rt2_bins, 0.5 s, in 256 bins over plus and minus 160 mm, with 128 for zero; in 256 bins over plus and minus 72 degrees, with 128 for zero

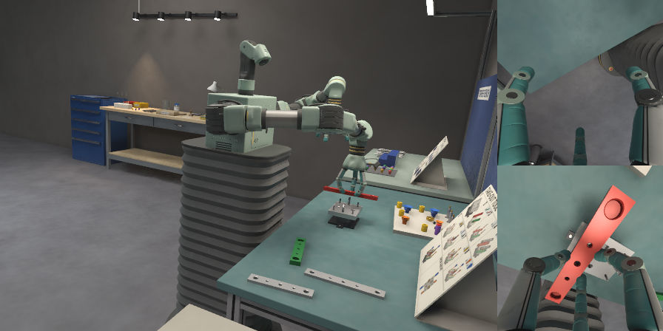R 455 149 116, 0 -5 -100, -1 -100 5, 42, tips 0 -25 149, 26 17 147, -26 17 147. L 281 420 283, 0 0 -100, 0 -100 0, 142, tips 0 82 147, 71 -41 147, -71 -41 147. Base. Camera 689 -1298 513, -42 88 -23, 89 45 7

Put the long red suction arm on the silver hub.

0 128 127 119 137 128 128 206 128 128 128 128 128 128 128 128 128 128 128 128 128 128 128 0 128 128 128 128 128 128 128 128 128 128 128 128
